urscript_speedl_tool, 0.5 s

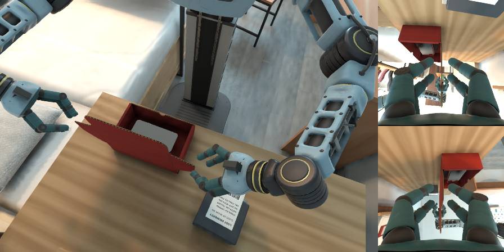R -302 511 273, 70 69 -18, 30 -5 95, 26, tips 19 -21 131, 19 21 131, -19 21 131, -19 -21 131. L 55 510 147, -66 69 29, -36 6 -93, 26, tips 19 21 131, 19 -21 131, -19 -21 131, -19 21 131. Base. Camera 699, 4 89 46, 100 -4 0

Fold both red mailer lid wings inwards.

speedl(in_tool([-0.003, 0.009, 0.083, 0.06, 0.00, 0.06]), a=5) # right
rq_move(196) # right
set_thumb([0.000, 0.000, 0.000]) # right
set_index([0.000, 0.000, 0.000]) # right
set_middle([0.000, 0.000, 0.000]) # right
set_ring([0.000, 0.000, 0.000]) # right
speedl(in_tool([-0.001, -0.003, 0.085, 0.00, 0.00, 0.00]), a=5) # left
rq_move(196) # left
set_thumb([0.000, 0.000, 0.000]) # left
set_index([0.000, 0.000, 0.000]) # left
set_middle([0.000, 0.000, 0.000]) # left
set_ring([0.000, 0.000, 0.000]) # left
set_base([0.000, 0.000, 0.000])
